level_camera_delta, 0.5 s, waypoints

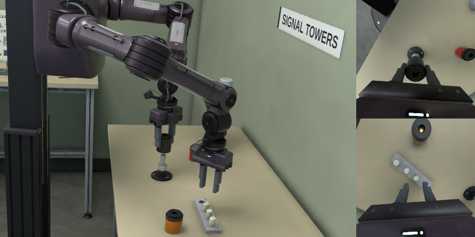R 148 679 1299, 0 100 0, -82 0 57, 36. L 5 645 1534, 0 100 0, 72 0 70, 49. Base. Camera 1538, 3 34 94, 100 -8 0

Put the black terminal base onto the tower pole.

R500499500 L499508501500500500490 B500500500
